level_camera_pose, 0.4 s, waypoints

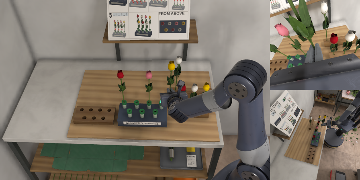R 112 957 910, -7 43 90, 100 0 8, 4. Base. Camera 2014, -3 72 69, 100 5 0
R528739478493543590600500508004 B500500500

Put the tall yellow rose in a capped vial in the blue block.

R520743494502544590600500498000
